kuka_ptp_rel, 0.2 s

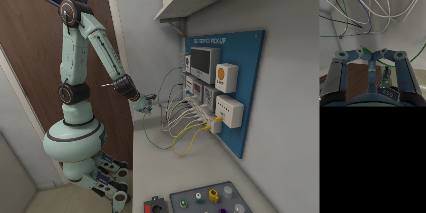R joints 33 10 136 68 43 48, 350 -68 165, 38 43 -82, -62 -53 -57, 4, tips 0 -12 131, 9 3 134, -8 3 134. Torso joints 255. Base. Camera 320 -836 539, 12 90 -42, 98 -17 -9

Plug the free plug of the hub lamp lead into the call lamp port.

PTP_REL {A1 4.49, A2 -2.23, A3 -1.11, A4 -3.76, A5 0.74, A6 8.37}
GRIP(0.0)
SET_index({index_x -0.2, index_y -1.2, index_z -0.4})
SET_middle({middle_x -0.1, middle_y -1.1, middle_z -0.7})
